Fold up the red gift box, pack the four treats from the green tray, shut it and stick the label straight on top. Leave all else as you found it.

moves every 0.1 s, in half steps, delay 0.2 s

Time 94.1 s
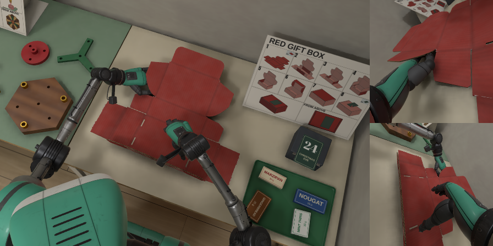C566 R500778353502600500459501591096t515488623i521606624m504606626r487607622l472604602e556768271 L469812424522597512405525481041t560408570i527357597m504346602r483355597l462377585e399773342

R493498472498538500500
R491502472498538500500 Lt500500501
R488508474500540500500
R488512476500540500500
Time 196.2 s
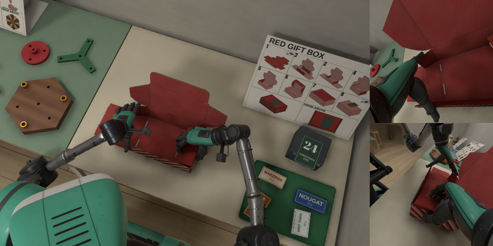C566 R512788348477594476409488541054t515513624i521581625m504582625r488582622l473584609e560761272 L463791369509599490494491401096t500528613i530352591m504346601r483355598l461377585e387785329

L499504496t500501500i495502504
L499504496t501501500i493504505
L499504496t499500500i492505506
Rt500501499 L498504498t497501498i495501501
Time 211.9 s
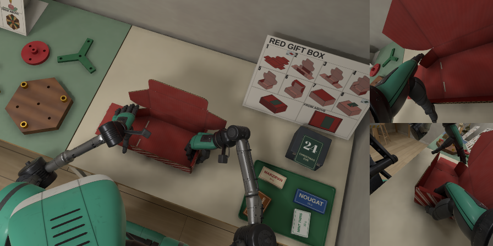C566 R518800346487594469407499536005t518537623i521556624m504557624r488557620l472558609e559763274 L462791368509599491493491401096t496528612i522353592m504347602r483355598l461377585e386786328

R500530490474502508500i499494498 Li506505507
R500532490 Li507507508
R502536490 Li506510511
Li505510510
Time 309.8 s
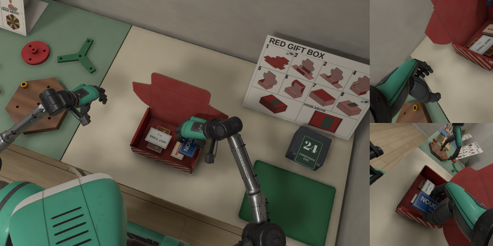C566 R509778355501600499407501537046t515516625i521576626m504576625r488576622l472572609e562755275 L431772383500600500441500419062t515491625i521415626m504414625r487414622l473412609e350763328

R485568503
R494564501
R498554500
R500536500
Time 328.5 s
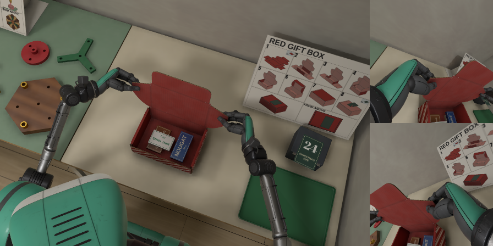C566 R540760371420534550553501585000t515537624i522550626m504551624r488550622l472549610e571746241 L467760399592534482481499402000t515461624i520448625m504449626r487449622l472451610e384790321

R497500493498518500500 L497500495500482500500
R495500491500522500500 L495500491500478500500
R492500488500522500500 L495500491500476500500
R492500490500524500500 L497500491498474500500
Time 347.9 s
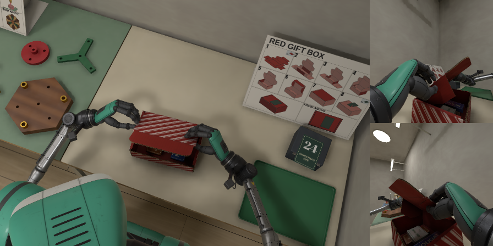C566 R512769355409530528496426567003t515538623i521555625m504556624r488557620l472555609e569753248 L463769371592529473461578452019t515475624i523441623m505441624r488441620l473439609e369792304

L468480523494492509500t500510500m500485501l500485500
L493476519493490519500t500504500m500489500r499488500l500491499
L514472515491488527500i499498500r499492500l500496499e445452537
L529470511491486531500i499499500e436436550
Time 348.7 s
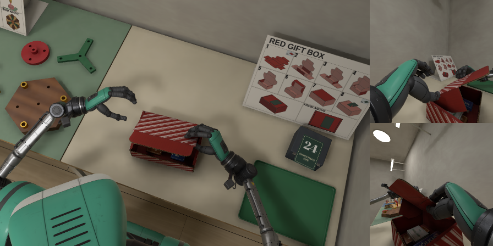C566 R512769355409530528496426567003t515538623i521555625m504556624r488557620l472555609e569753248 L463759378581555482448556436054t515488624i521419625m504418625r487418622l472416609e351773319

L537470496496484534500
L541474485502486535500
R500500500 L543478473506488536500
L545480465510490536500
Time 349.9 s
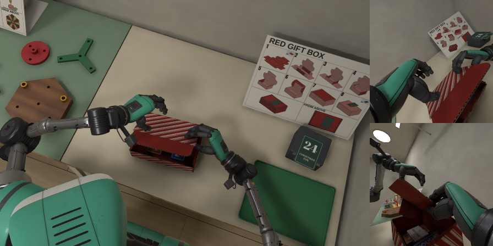C566 R512769355409530528496426567003t515538623i521555625m504556624r488557620l472555609e569753248 L487749361529595508436525428055t515488624i521419625m504418625r487418622l472416609e384753352

L538492444515494519500
L522494465510496512500
L508498487
hold
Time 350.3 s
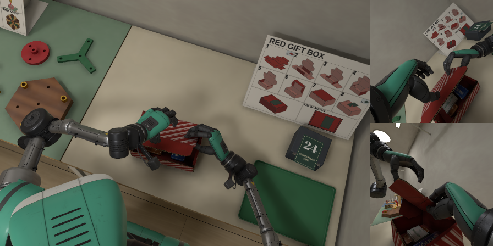C566 R512769355409530528496426567003t515538623i521555625m504556624r488557620l472555609e569753248 L494748351516597519436525428055t515488624i521419625m504418625r487418622l472416609e401747355

hold
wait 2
L500498498
hold
L500498498
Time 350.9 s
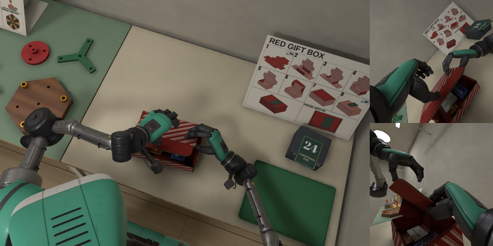C566 R512769355409530528496426567003t515538623i521555625m504556623r488557620l472555609e569753248 L494748350516597519435525428055t515488624i521419625m504418625r487418622l472416609e401747355

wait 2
L500516488505498495500e492504499
L498534477512496490500
L493544472519496485500
L492546476524496482500t501501500
L493550484526498478500
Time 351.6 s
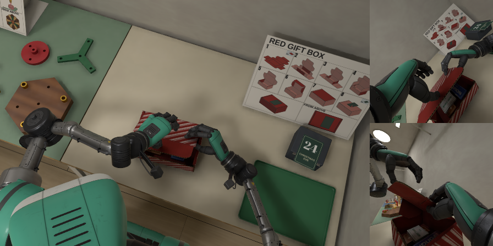C566 R512769355409531528496426568003t514537623i521554625m504556623r488557620l472555609e569753248 L494752348520595524438531428053t514486624i521419625m504418625r487418622l472416609e399749354

Rt505525490i499491496m501495498l501497499 L493550493529500475500t501504500
Rt507526489i499494497 L495550503531500475500t500505500
Rt509528489i500497498m501497499r500499500 L496548513531500475500t500507500e452526483
Rt511529489i500499500m500499500 L500544520530500477500t500508501e454522484
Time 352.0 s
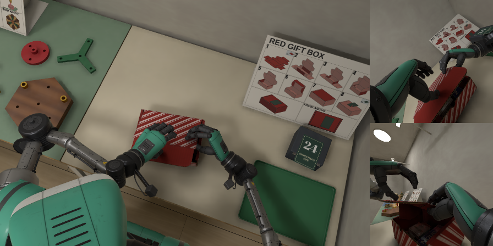C566 R512770355409531528496426567003t509533624i520548622m504554623r487558620l472559610e569753248 L493760346534584542446554436050t515484624i521419625m504418625r487418622l472416609e390756352

Rt513530488i500501500 L502540525528500479500t500508501e462520485
Ri500496499m500501501r500499500 L502530521519500485500t499508501
Rt515531487i500496498l500493498
Rt516531487l499493498
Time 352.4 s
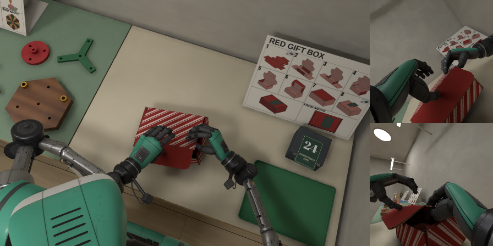C566 R512769355410531529495425566003t507532624i520547622m504553623r487559621l473561610e569753248 L493766349547568557456574449053t515487624i521419625m504418625r487418622l472416609e384759349

Rt517531487i500499499m500497499l498494499 Lt501507501
hold
Rt518531487l498494499
Rm500499499 Lt501508500
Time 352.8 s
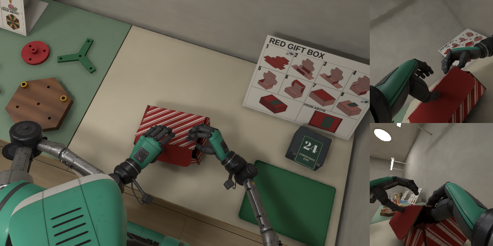C566 R512769355410531529496425566002t508532624i521546621m504553623r487559621l473561610e569753248 L493766350547567557456574449053t514486624i521419625m504418625r487418622l472416609e383759349

Rt519531487l497494499
hold
Rt520532486l496494499 L501510504t501509500
L502510500
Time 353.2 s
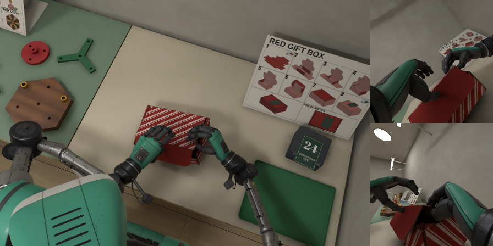C566 R512769355410532530495425566003t509532624i521546621m504553623r487559621l473560610e569753248 L493766350547567557456574449053t515487624i521419625m504418625r487418622l472416609e383759349

Ri499497498l496495499 L503508494t501507500
Rt514528487i499491496m500496498r501498500l497498500 L504504489t501502500
Rt512526488i499489495 L504502487t501499500
Rl500501500 L504502489t501497500
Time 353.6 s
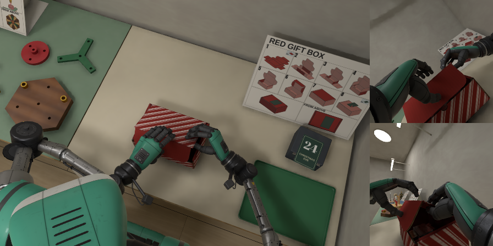C566 R512769355409531529496426567003t516536624i521552623m504555624r487558621l470555609e569753248 L493767348547567557456574449061t515495624i521419625m504418625r487418622l472416609e384761349

Rm500496499r500498500l503499500 L502502486t501496500
L502502486t501495500
L502502488t501495500
hold
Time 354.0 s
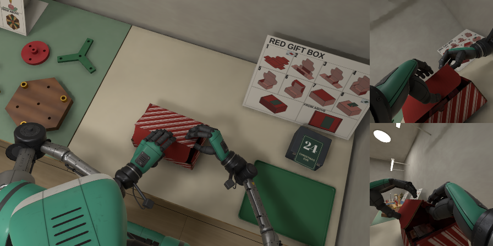C566 R512769355409530528496426567003t516536624i522552623m504555624r488556621l472555610e569753248 L494767345547567558456574449058t515491624i521419625m504418625r487418622l472416609e386762348

Lt501497500
hold
Rt509526488i498488494r500498499 Lt501497501
hold
L501502506
L502504511
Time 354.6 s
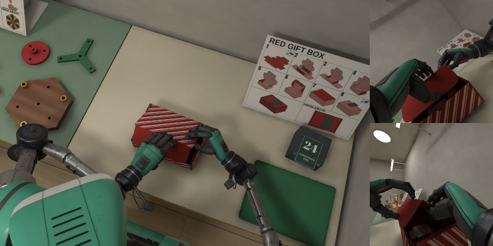C566 R512769355409530528496426567003t516536624i521551623m504554624r488555621l472554609e569753248 L494768344547567558456574449055t515489625i521419625m504418625r487418622l472416609e387762348

L503506515500500498500
L503506515498500498500t501499499
L501506516498500498500t500496499i500502500m500501500r500505500l500505500
Rr500500501 L501508516t500493499i500504500m500502500
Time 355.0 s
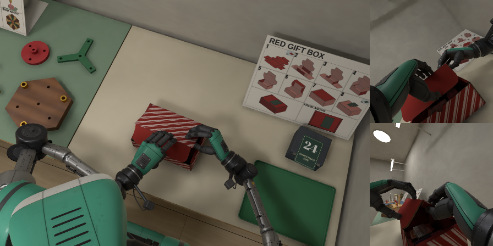C566 R512769355409530528496426567003t516536624i521552623m504554624r488555621l472554609e569753248 L495768346548567557457574449055t515489625i521419625m504418625r487418622l472416609e386762348

L503508517e495492503
L505508515t500495500
Rt508526489m500497499r500498499 L506506513m500501500r500503500l500502500
L506506513t500498500
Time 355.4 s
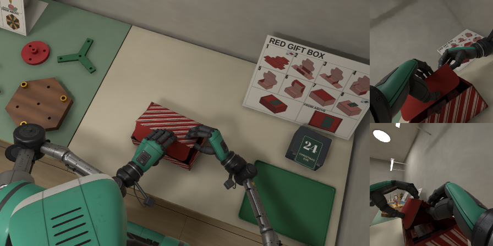C566 R512769355409530528496426567003t516535624i521552623m504554624r488555621l472554609e569753248 L495769349548567557457574449052t515486624i521419625m504420625r487423622l472421609e385761348

L504504513i500502500r500502500
L504502513t500499500
L504502513
L504502511i500502500r500501500l500502500
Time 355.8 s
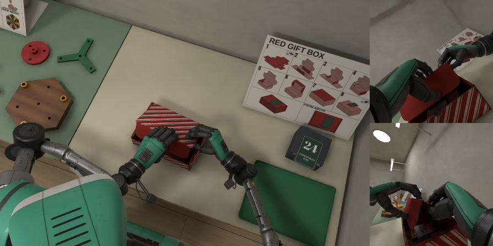C566 R512769355409530528496426567003t516535624i521552623m504554624r488554621l472554609e569753248 L496770351548567557457574448051t516487624i521421625m504420625r487425622l472423609e385761348

Lt499500500i500498500m500499500r500493500l500493500
Lt499501500m500498500l500495500
L500500502i500497500l500494500
Lt499501500l500498500
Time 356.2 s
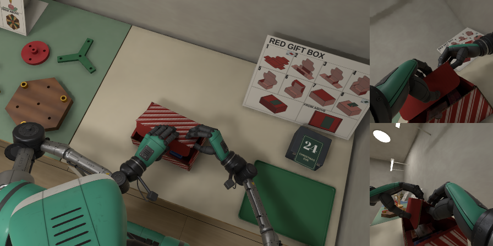C566 R512769355409530528496426567003t516535624i521552623m504554624r488554621l472554609e569753248 L497770352548567557457574448051t516487624i521421625m504420625r487422622l472420609e385761348

R498500498500500498500 Lt499501500
R497504495505500495500 L498504500500500500500
R497508493509498494500t507526489i499487494 L498506498498500502500
R495510493510498492500 L498506498495500503500t498500500
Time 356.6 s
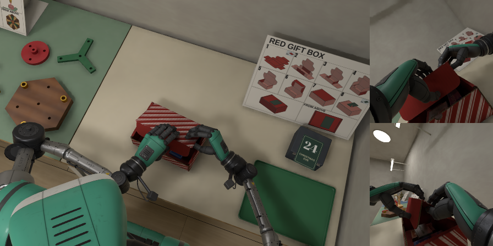C566 R512769355409531529496426567003t516535624i521552623m504554624r488554621l472554609e569753248 L497770352548567557457574448054t516488624i521419625m504418625r487419622l472416609e385761348

R495510493510498492500 L500506500495500503500t498499500
R495510493510498492500t506526489i499486494r500500501 L500506500497500504500
R495510493510496492500 L500506500497500504500t498496500
R495512493510498490500 L500506498495500503500
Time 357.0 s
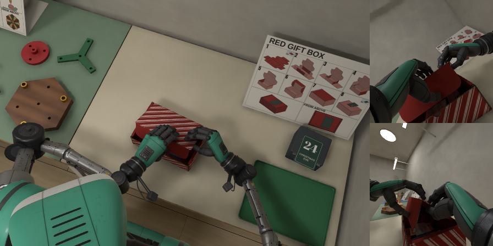C566 R511771354411533530491421561003t517536624i521552623m504554624r488554621l472554609e568754248 L496772352546570555456572446057t515491624i521419625m504418625r487419622l472416609e385761348

R495512493510498490500t505525489i499485493r500499500 L500506500495500503500t498494500
R495512493508498491500r500497499 L500504500495500503500
R497512495508498491500 L500504500t499493500
R498510498 Lt499493499
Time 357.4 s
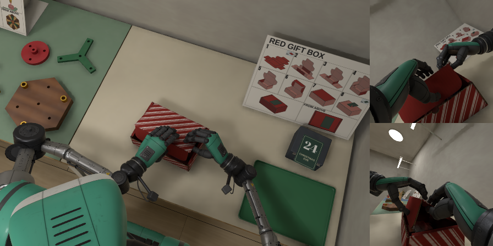C566 R511772353412536532486417555003t516536624i518552623m504554624r488554622l472554609e568755248 L496773351544573552454569444057t515491625i521419625m504418625r487419622l472416609e385761348

Ri503486494r500497499 L502500502500500500500t499492499
L502498502
Rt506525489i501485493 Lt500492500
hold
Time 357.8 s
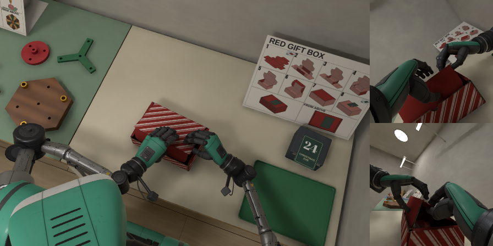C566 R511774352413538533483416552003t516536624i522552623m504554624r487553621l472554609e568755248 L496774351544574551453567443056t514490624i521419625m504418625r487419622l472416609e385762348

Rt500526488m501498499 Lt500491500
Ri493485492
L500498502498500502500
Rt501526489i495483491m500499500 L499498506490500510500t500491499e506486509
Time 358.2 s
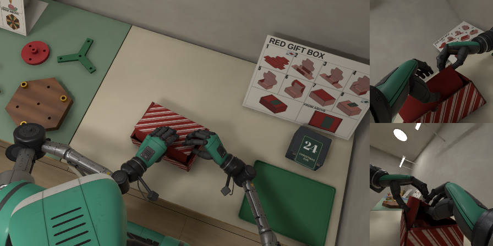C566 R511774353413538533484416552003t519534624i527551623m504553623r487552621l472554609e568755248 L496774351544574551453567443056t514490624i521419625m504418625r487419622l472416609e385762348

Ri501485493m500498499 L501500508483500517500
L501500508480498521500t500494499
L499500506478498521500t500495500
Ri498484491 L499500506478500521500t500496500
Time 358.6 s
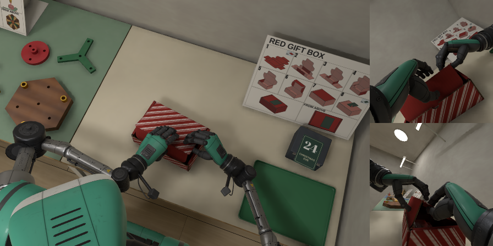C566 R511774352413538533483416552003t515535624i521552623m505554624r487553621l472554609e568755248 L496775352537581545448558437051t515485624i521419625m504418625r487418622l472416609e387759350

L497498506480500519500t499497500e512480510
L491498503490500510500t498498500
L488498500500500500500t498500500
L487500496505500497500t499501500
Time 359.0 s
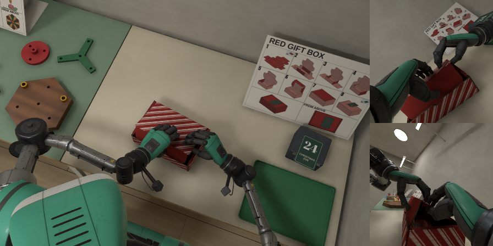C566 R511774352413538533483416552003t516535624i521552623m505554624r487553621l472554609e568755248 L495775352525591533442541430050t516483624i521418625m504418625r487418622l472416609e390756351

L487500496505500497500t500504500
Lt500505500
Li500502500
hold
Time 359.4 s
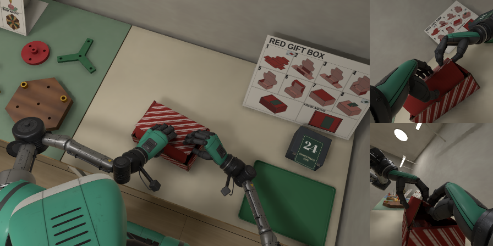C566 R510774352413538533483416552003t516535624i521552623m505554624r487553621l472554609e568755248 L492775352527590535443544431052t515485624i521417625m504418625r487418622l472416609e387757351

Li500503500
Rt502517494i499489495m500499500r501499500
Rt500504499i500497499r500499500
Rt500499500i500501500m500501500r500501500l500501500
Rt500499500i500501500m500502500r500502500l500502500 Li500503499
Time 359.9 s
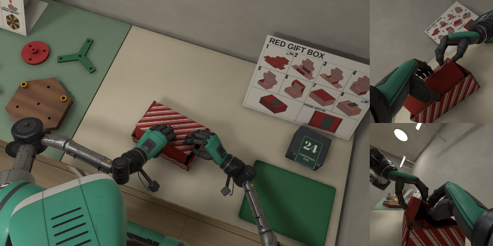C566 R510774352413538533483416552004t515535624i520552623m505554624r488553622l472554609e568755248 L492775352527590535443544431055t514488624i521418626m504418625r487418622l472416609e387757351

Rt500499500i500502500m500503500r500503500l500503500
Rt500499499i500502500m500503500r500503500l500503500
Rt500495499i500509500m500508500r500510500l500506500 Li500503500
Rt500495499i500513501m500508501r500512500l500509500
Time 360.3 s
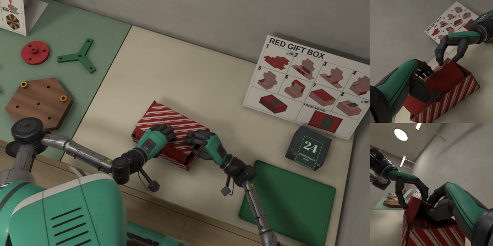C566 R511774352413538532483417553011t515530625i521555623m505557624r487556622l472557609e568755248 L492775352527590535443544431054t514488624i521418625m504418625r487418622l472416609e387757351

Rt500496499i500512502m499507501r500509500
Rt500499500i500505502m499504501r500505500l500508500
R502498498
R509498495t500502500 Li500504500
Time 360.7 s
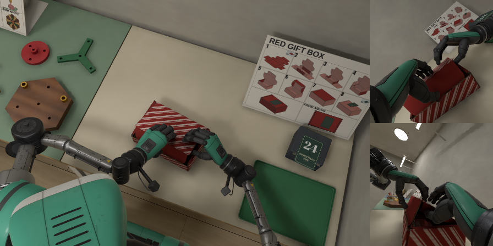C566 R510774352413538532483417553029t515523624i521568625m504565625r487567621l472566609e568755248 L492775352527590535443544431054t514488624i521418625m504418625r487418622l472416609e387757351

R516500489t500504500 Li500504501
R527500482t500505500
R536500478t500505500
R545500475 Li499503500
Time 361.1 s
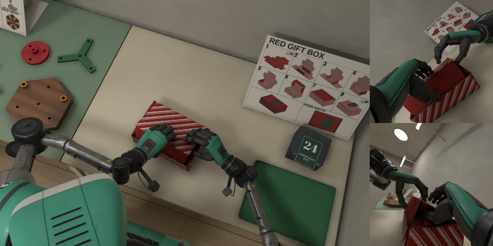C566 R514774350413538532483417553027t515525624i521567625m504566625r487568621l473569609e569754246 L492775352527590535443544431054t514488624i521419626m504418625r487418622l472416609e387757351

R551500474t500501500
R562494472 L500500500500500500500
R571488468498500502500t500499500
R579484465495500503500
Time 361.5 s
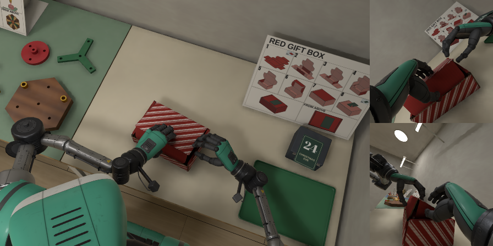C566 R522774346414538533483417553024t515528624i521567625m504566625r487568621l473569609e570750241 L492775352527590535443544431054t514488624i521419626m504418625r487418622l472416609e387757351

R575484468493498503500 L498502500497500504500i500503499
R546488482 L497508504486500512500
L499512508476500520500
R500500500 L498514512469500525500i500503500
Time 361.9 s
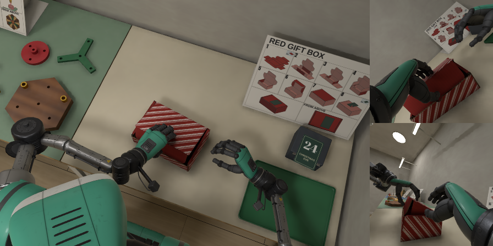C566 R538771339413538531484418555025t515527624i521567625m504566625r487568621l473569609e571745238 L492776352524592532441540430054t514488624i521419625m504418625r487418622l472416609e387756351

L498512512469500527500
L498514510469500527500e525482508
L499512508474500522500i501500500
L499506504483500513500
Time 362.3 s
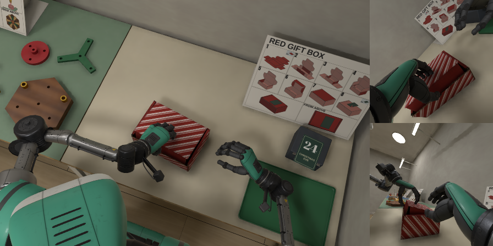C566 R538771339413538531484418555025t515527624i521567625m504566625r487568621l473569609e571745238 L491778353509599514437517424053t514488624i521421625m504418625r487418622l472416609e392754353

L500502502i500499500
hold
Li500499500
L500502500498500502500i500498500
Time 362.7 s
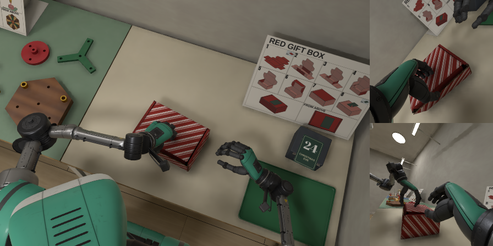C566 R538771339413538531484418555025t515527624i521567625m504566625r487568621l473569609e571745238 L491780354501600504436504423053t514488624i521421625m504418625r487418622l472416609e394753353

L498506500491500506500
L498510502484502511500
L499510504481504513500
L499508504483504513500
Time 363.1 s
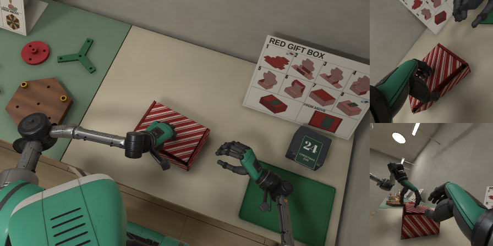C566 R538771339413538531484418555025t515527624i521567625m504566625r487568621l473569609e571745238 L491781353497600498435497424054t514488624i522419625m504418625r487418622l472416609e395753353

L498506502490502508500i499500501
L498502500
hold
hold
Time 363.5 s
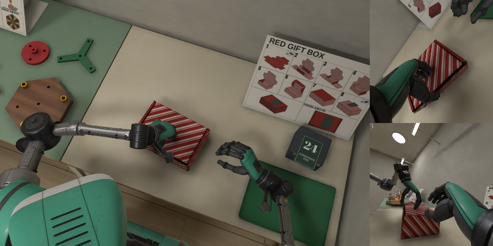C566 R538771339413538531484418555025t515527624i521567625m504566625r487568621l473569609e571745238 L491781353492599491434488425055t514488624i521418626m504418625r487418622l472416609e396752353

hold
R511498496500516498500t500496500i500504500m500504500r500504500l500504500 L497488504500502500500t501496500i500503499m500503500r500504500l500504500
R520496491501532496500t500494500i500506500m500506500r500505500l500506500 L494472509500504500500t501495500i500504499m500504500r500505500l500505500
R527496486501540496500r500505500 L489464518500510498500i500505499m500504500r500505500
R527496486501540496500 L481468529503520496500t500496500i500505500m500504500r500505500l500505500
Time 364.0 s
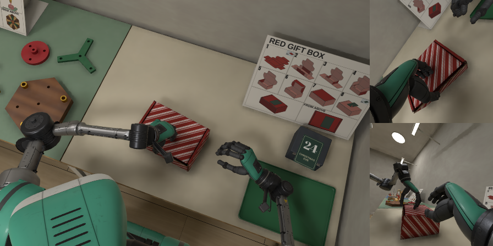C566 R540771339417539540489418556031t515524624i521570625m504569625r487571622l473572609e571741233 L490779354492599491433488426049t515485624i521420625m504421625r487421622l472420609e396751354

R527498486499542496500 L472478544503528494500t500496500i500505500m500504500r500505500l500505500
R524498488499542496500 L466484555503534492500m500504500r500505500l500505500
R522498488501540496500 L465488559503536492500t500496500i500504500m500504500r500505500l500505500
R522496488501540494500 L465488559505538493500t500496500i500504500m500504500r500505500l500505500
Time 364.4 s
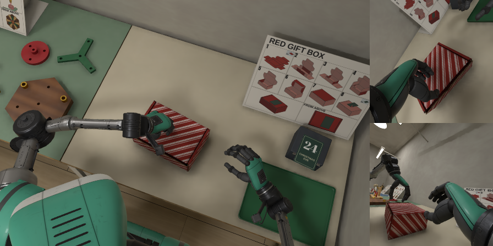C566 R546770337431541559501419558036t515521624i521573625m504572625r487573622l473575609e571728225 L486774361493600494423491437041t515481624i521426625m504425625r487427622l472425609e387749354

R524498488501540494500 L465490559505538493500t500496500i500504500m500504500r500506500l500505500
R526498490501540496500 L466490557505538493500t500496500i500504500m500504500r500506500l500505500
R530500491499540494500 L466492553503538494500t500496500i500504500m500504500r500506500l500505500
R538504490499540492500 L467492547503538496500t500496500i500504500m500504500r500506500l500505500
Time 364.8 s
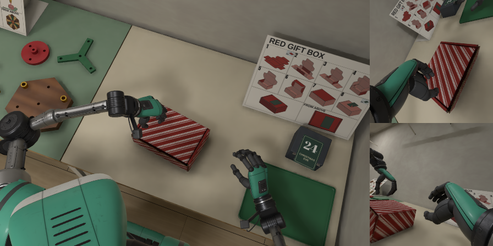C566 R552770335455543578517418555036t515521624i521573625m504572625r487573622l473575609e569720221 L478772375498600499407497463031t515476624i521431625m504430625r487434622l472431609e378749352

R555510489498538487500e493490484 L471494540502538500500t500496500i500504500m500504500r500506500l500505500e490488500
R569514488497536485500 L474496532502538502500t500496500i500504500m500504500r500506500l500505500
R584520486495534481500 L476496530501538504500t500496500i500504500m500504500r500506500l500505500
R592526488496534479500 L477496528499538504500t500496500i500504500m500504500r500506500l500506500
